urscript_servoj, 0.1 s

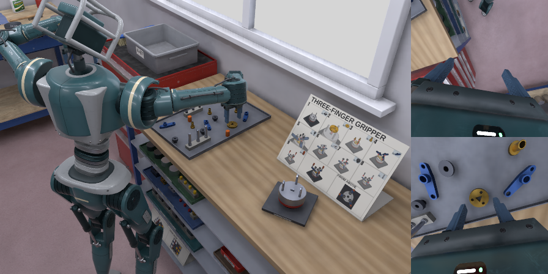R joints 93 59 -112 80 -85 71 -34, 500 -405 50, 0 0 -100, 81 -59 0, 60. L joints 115 65 -88 125 -66 104 -91, 331 249 286, 0 0 -100, -42 91 0, 110. Torso joints 476. Base. Camera -896 -809 1023, 75 29 -60, 36 -93 -1
servoj([1.6232, 1.0282, -1.9510, 1.4008, -1.4828, 1.2451, -0.5883]) # right
rq_move(117) # right
servoj([2.0116, 1.1293, -1.5327, 2.1899, -1.1586, 1.8074, -1.5919]) # left
rq_move(0) # left
set_torso([0.476])
set_base([0.000, 0.000, 0.0000])

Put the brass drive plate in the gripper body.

servoj([1.6191, 1.0236, -1.9505, 1.3947, -1.4820, 1.2423, -0.5897]) # right
set_base([0.000, 0.000, 0.0003])
